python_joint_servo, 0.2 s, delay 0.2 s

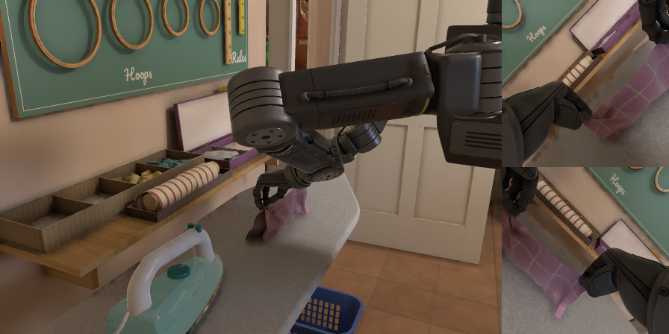R joints 74 43 -112 127 2 -75 101, 464 -95 979, 31 4 -95, 94 13 31, 0, tips 16 43 100, 13 51 105, 3 47 104, -11 43 102, -23 45 92. L joints 85 36 -124 125 5 -74 112, 471 83 977, 31 -4 -95, -94 13 -31, 0, tips 9 -45 99, 15 -45 105, 2 -50 107, -11 -41 102, -23 -43 92. Torso joints 835. Base. Camera 37 911 1366, 48 -82 -30, -87 -50 0
right.servo_j([1.291, 0.758, -1.952, 2.224, 0.029, -1.302, 1.764])
right.gripper.move(0.000)
right.move_thumb(0.016, 0.043, 0.100)
right.move_index(0.013, 0.051, 0.105)
right.move_middle(0.003, 0.047, 0.104)
right.move_ring(-0.011, 0.043, 0.102)
right.move_little(-0.023, 0.045, 0.092)
left.servo_j([1.490, 0.628, -2.168, 2.183, 0.084, -1.290, 1.954])
left.gripper.move(0.000)
left.move_thumb(0.009, -0.045, 0.099)
left.move_index(0.015, -0.045, 0.105)
left.move_middle(0.002, -0.050, 0.107)
left.move_ring(-0.011, -0.041, 0.102)
left.move_little(-0.023, -0.043, 0.092)
torso.move(0.835)
base.move(0.000, 0.000, 0.000)

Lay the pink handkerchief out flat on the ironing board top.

right.servo_j([1.217, 0.743, -2.025, 2.250, -0.141, -1.382, 1.838])
right.gripper.move(0.001)
right.move_thumb(0.016, 0.060, 0.089)
right.move_index(0.016, 0.032, 0.098)
right.move_middle(0.004, 0.041, 0.101)
left.servo_j([1.362, 0.648, -2.169, 2.218, -0.086, -1.365, 1.955])
left.move_thumb(0.016, -0.062, 0.089)
left.move_index(0.017, -0.029, 0.098)
left.move_middle(0.004, -0.039, 0.101)
torso.move(0.834)
